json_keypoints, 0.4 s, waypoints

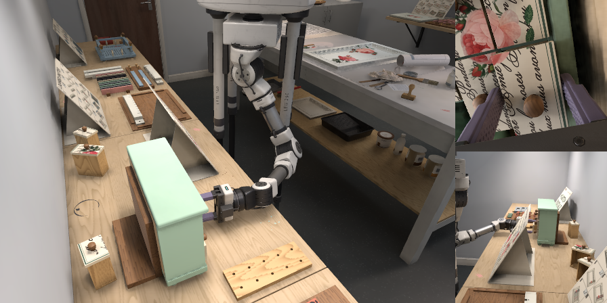R 787 -53 72, 54 -84 0, 0 0 -100, 66. Base. Camera 1406 208 718, -81 -20 -55, -24 97 0
{"arm": {"points": [722.0, 48.2, 72.0, 787.2, -52.4, 115.3, 787.2, -52.7, 29.2]}, "base": [0.0, 0.0, 0.000]}

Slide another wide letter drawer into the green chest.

{"arm": {"points": [720.4, 49.9, 70.4, 785.6, -50.4, 117.1, 785.8, -51.2, 25.7]}}
